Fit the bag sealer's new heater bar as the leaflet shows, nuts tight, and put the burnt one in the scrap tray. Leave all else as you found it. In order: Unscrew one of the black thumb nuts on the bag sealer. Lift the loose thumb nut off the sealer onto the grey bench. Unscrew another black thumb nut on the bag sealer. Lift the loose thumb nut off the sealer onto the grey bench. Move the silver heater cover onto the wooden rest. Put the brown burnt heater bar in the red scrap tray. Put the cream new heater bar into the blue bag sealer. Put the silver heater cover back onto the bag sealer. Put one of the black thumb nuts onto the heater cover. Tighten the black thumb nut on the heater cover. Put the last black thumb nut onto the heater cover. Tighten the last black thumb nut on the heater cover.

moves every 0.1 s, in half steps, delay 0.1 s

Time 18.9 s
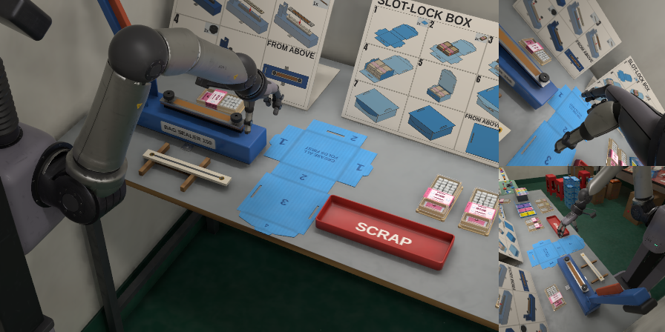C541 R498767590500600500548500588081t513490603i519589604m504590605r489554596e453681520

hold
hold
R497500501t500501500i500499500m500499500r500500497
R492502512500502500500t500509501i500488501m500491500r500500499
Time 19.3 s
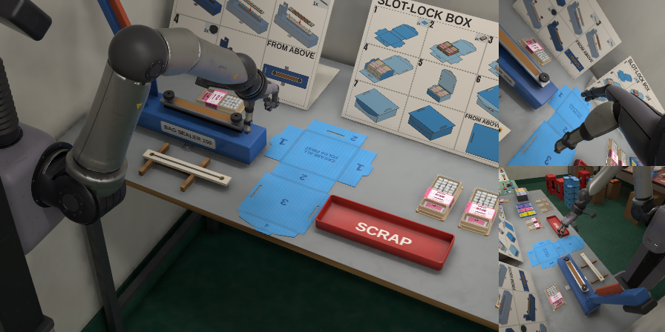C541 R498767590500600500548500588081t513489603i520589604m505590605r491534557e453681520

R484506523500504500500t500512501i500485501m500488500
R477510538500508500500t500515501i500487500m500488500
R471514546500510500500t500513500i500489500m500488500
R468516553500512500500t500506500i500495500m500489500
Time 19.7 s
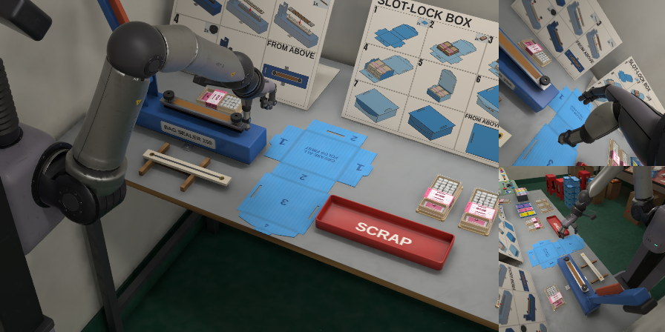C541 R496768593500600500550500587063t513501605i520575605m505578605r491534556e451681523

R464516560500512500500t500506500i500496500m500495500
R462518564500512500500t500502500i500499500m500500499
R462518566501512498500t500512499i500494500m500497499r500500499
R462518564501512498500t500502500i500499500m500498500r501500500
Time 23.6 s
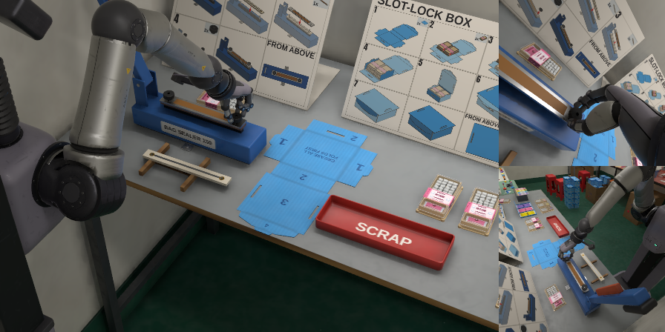C541 R484786615500600500562500578020t512523605i520556606m505557607r492534556e439689553

Rt505532483i498485493m499485491
Rt504532483i498483493m499482492
Rt504533483i498480493m499480492r500500498
Rr500500498
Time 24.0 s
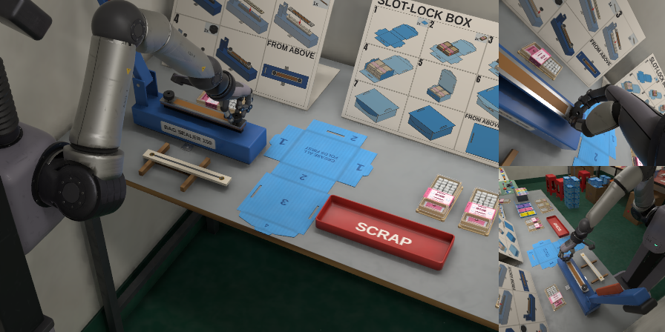C541 R483786615500600500562500578017t513527603i520556605m504557604r492534553e440689553

Rr500500498
Rt504533482r500500498
hold
Rm502481491r500500498
hold
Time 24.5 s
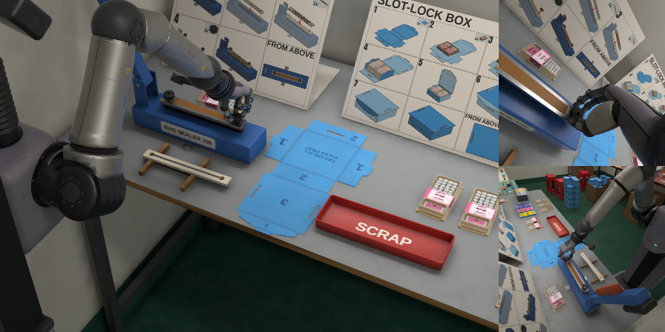C541 R483786615500600500562500578015t513527603i522553604m503557605r492534550e439689553

hold
Ri495483493r500501498
R498498499500492500500
R499498497500478500500t504530485i496485495m498482492
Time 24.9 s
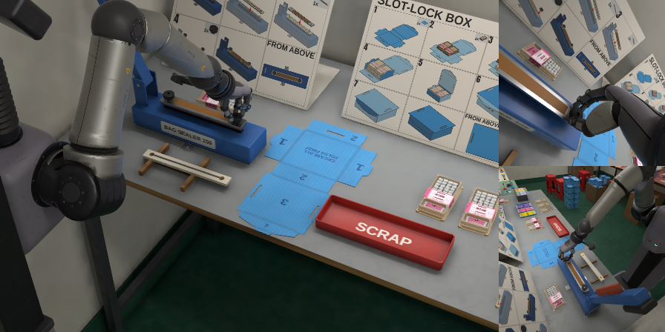C541 R483786615500600500562500578016t513527603i522553604m507557605r492534548e439689553

R499498497502460501500t505533481i496483493m497480490r500501499
R500498496502448501500t504531484i496485494m498481492
R499498497500438500500t503532483i496484493m499481491r500501500
R501498498500430500500t503533482i497482493m501480491
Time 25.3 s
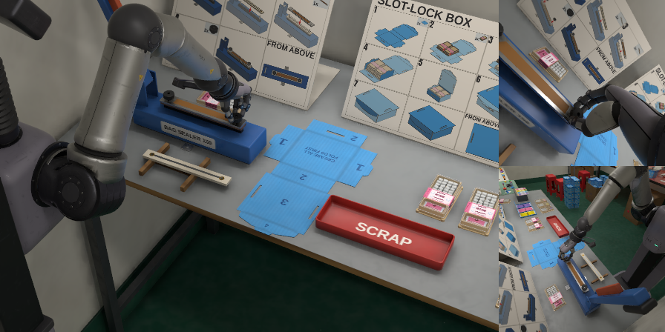C541 R483786615500600500544500590016t514527603i520555605m504557605r492536547e454690545

R498498499500424500500
R500498500500420500500
R498498499500418500500t501530485i498484494m501482492
R497498501500418500500t499523489i499488495m501486494r500501499
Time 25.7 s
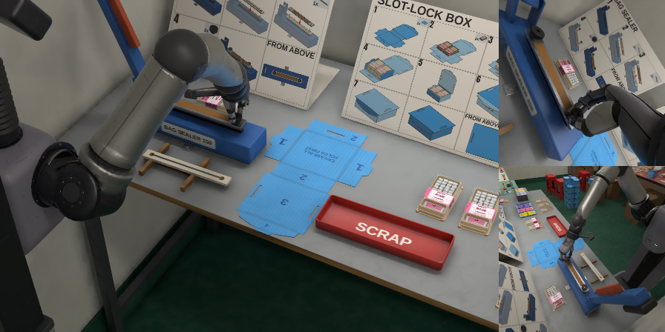C541 R483786615500600500508500600016t514527603i519554605m504556605r492536547e469695536

R499498502500418500500t499525489i499487495
R500498500500420500500i499488496
R500498500502424501500t501530485i498487495m500484493
R499498502502428501500t502534482i498486494m500483492r500499501
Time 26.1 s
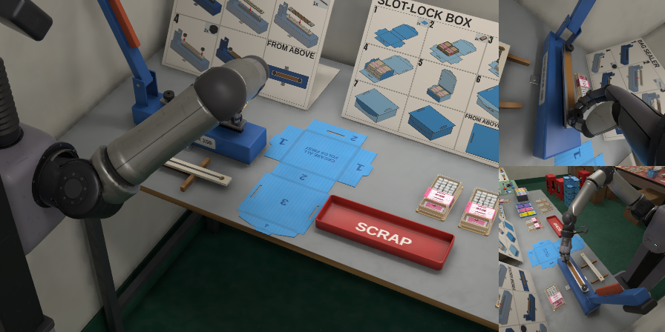C541 R483786615500600499462501592016t513525604i520553604m504556605r492537546e483709529

R497498501502436501500t503535481i498484494m500482492
R496498503500442500500
R496498505500456500500
hold
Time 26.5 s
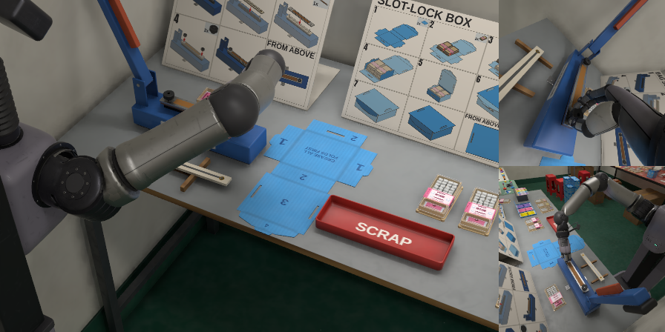C541 R484786614500600500430500571016t513526603i520552604m504556605r492536547e487718532

hold
R494498504
hold
hold
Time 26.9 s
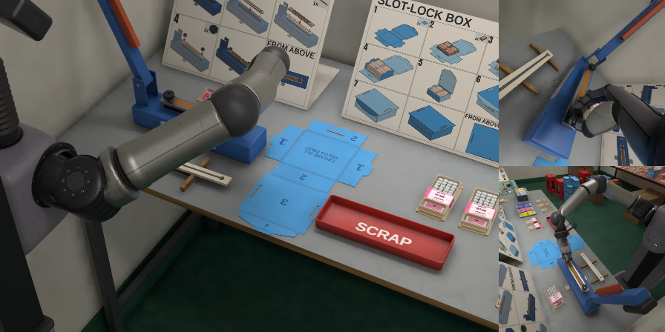C541 R484786614500600500422500563016t513526603i520552604m504556605r492536547e487720534

Rt500519493i498492497m500490496
Rt501500500i500500501m500499500
Rt500499500i500502500m500501500
Rt500498500i500503500m500503500
Rt500498500i500504500m500504500
Rt500493500i500508500m500508500r500499502
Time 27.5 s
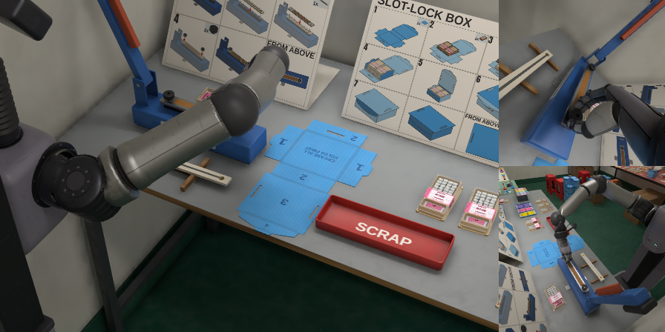C541 R484786615500600500422500563022t513522604i520555605m504558605r492536547e487719534

Rt500491500i500508500m501506500r500499504
Rr500499504
R498498499t500497500r500499505
Ri499502500r500499504
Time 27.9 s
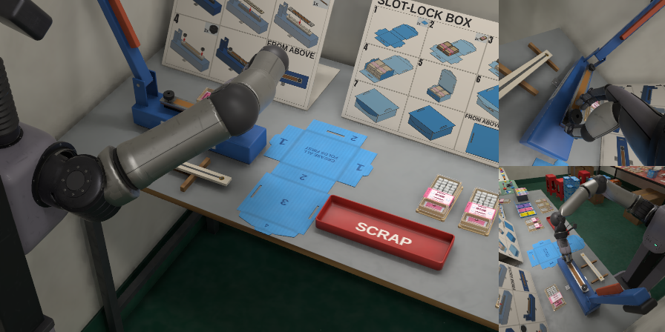C541 R483786615500600500422500563038t513513604i521563605m505565605r492535551e487719534

R498498499500510500500r500499504
R500498500500532500500
R499498502500556500500
R499498502500576500500
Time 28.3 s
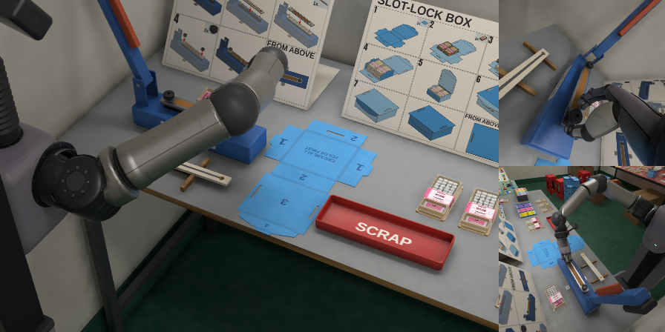C541 R484786615500600500429500570038t513514604i520565605m505565605r492533555e487719533

R497500501500590500500
R497500501500600500500
R498500499500606500500
R498498499500608500500
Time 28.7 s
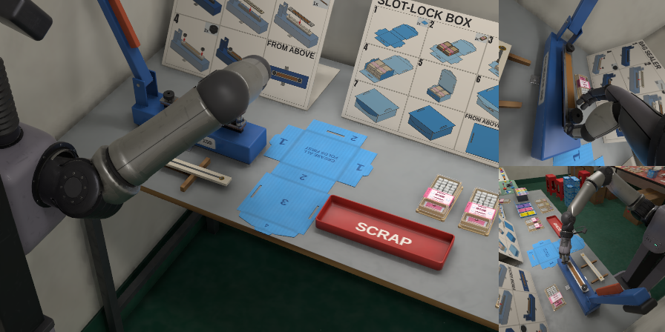C541 R483786615500600499472500596038t513514604i520565605m505565605r492533556e483709530

R501498498501608498500
R503498499501604498500
R504498500501596498500
R504498500501584498500
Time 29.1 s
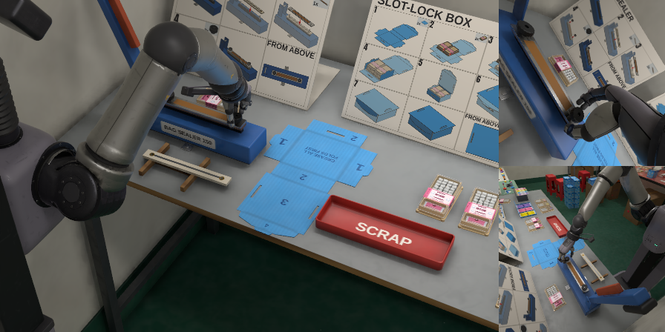C541 R484787615499600500532501595038t513514604i520565605m505565605r492533556e462692541

R502498501501564498500
hold
hold
hold
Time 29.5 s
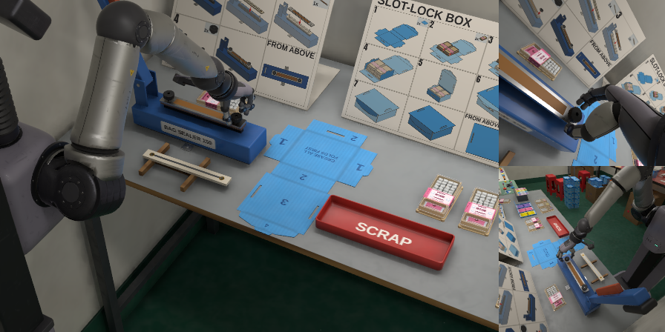C541 R484786615500600500562500578038t513514604i520565605m505565605r492533556e442690553

hold
R498500499500500500500
Rt500504500i500497500m500496500
R496502500t500512500i500489500m500488500
R497504501
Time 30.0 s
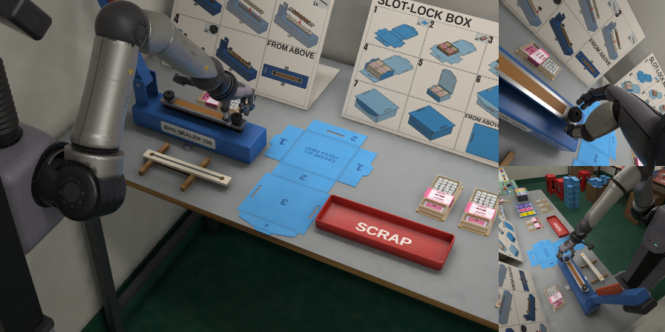C541 R484787615500600500563500578037t513514604i520564605m505564605r492533556e441690553

Rt500510500i500490500m500493500
Rt501507498i500499499m500498498r500500499
Rt502520493i499494498m500492496r500500498
Rt504531486i498488495m499486493r500500497
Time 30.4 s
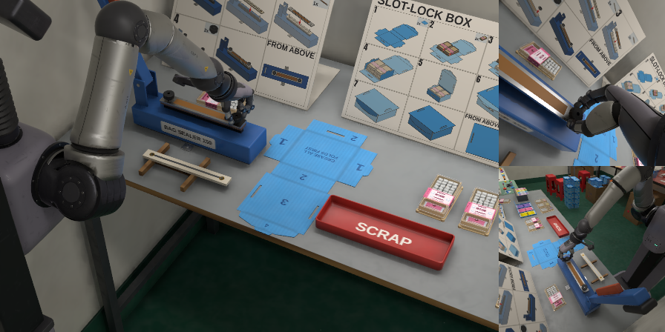C541 R484787615500600500563500578021t513522604i520556605m505556605r492534555e441690554

Ri498487495
Rt503531486i498484495m499484493r500500498
Rr500500498
Rr500500498
Rr500500498
hold
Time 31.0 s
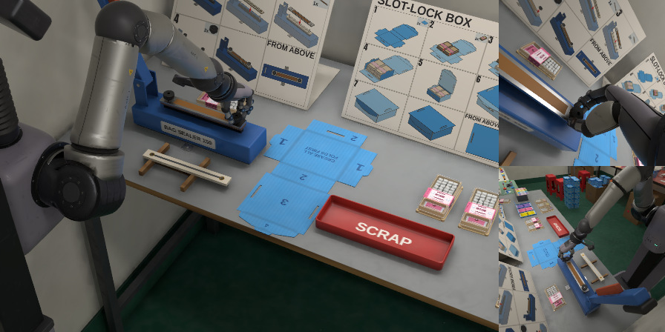C541 R484787615500600500563500578017t514524604i520555605m504554604r492534551e441690554

Rt502531485m501486494r500500498
hold
R498500499500492500500
R497500501500474500500r500501499
R497500501500456500500
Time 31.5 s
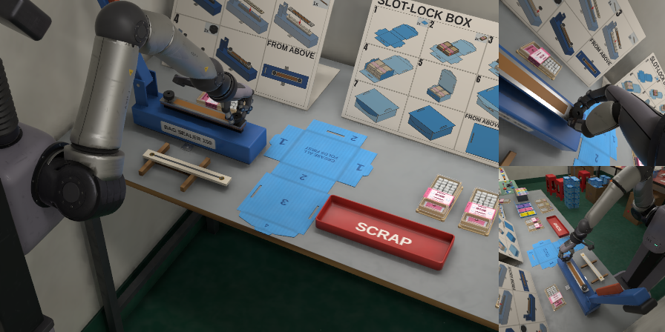C541 R484787615500600500562500578017t513524604i520555605m506554605r492534549e441690554

R497500501500442500500
R497500501500434500500
R496500503500428500500m499484493r500501499
R496500503500424500500
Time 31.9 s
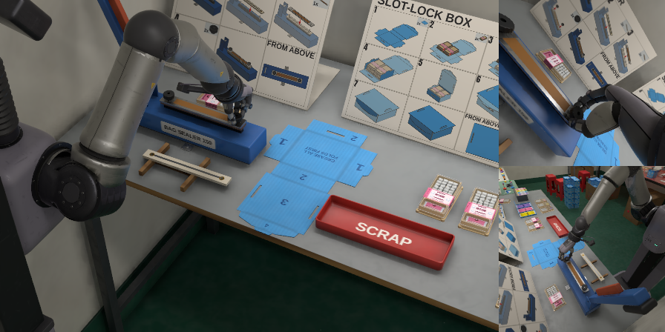C541 R484787615500600500537500593017t512525604i520554605m506555605r492535548e456691545

R496500503500420500500e615570431
R496500503500416500500
R496500503500412500500t507532485r500501500
R496500503500410500500
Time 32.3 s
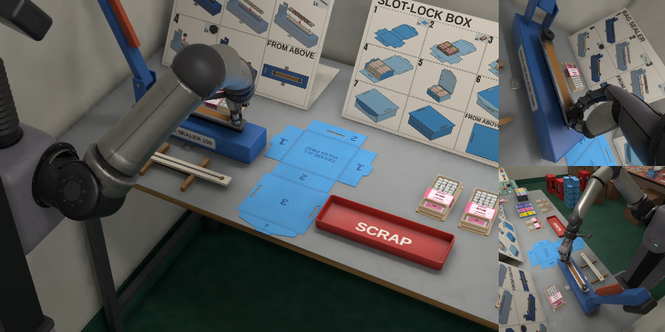C541 R484787615500600500487500599017t510524604i520553605m506554605r492535547e479705531

R496500503500408500500
R496500503500408500500
R496500503499406502500
R495500502499404502500
